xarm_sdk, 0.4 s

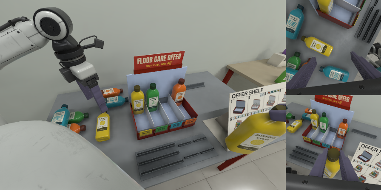R 468 -117 385, 32 67 -67, 90 -43 -1, 32. L 276 373 284, 5 -6 -100, -11 -99 6, 100. Base. Head 36 42. Camera 138 49 592, 60 44 -67, 59 -81 0
right.set_servo_cartesian([468.0, -117.3, 385.4, -179.5, -47.9, 63.9])
right.set_gripper_position(215)
left.set_servo_cartesian([276.2, 373.2, 283.8, 176.6, -3.3, -6.2])
left.set_gripper_position(664)
base.move(0.0, 0.0, 0.0)
head.move(36.0, 42.0)

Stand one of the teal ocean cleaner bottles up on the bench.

right.set_servo_cartesian([467.6, -117.4, 387.0, -179.5, -48.0, 63.9])
right.set_gripper_position(3)
left.set_servo_cartesian([235.0, 442.5, 242.0, 177.3, 1.8, 9.9])
